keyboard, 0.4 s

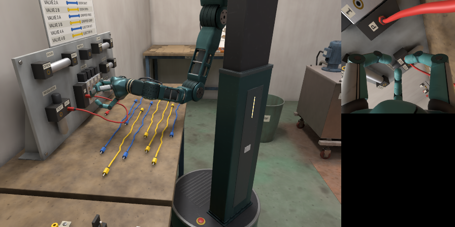R -321 328 892, -95 27 -14, 25 43 -87, 32, tips 0 -24 136, 21 12 137, -21 12 137. Base. Camera 1290, -1 42 91, 100 2 0

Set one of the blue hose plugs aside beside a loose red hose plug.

> d4 r4 w27 k15 e4 j5 x1
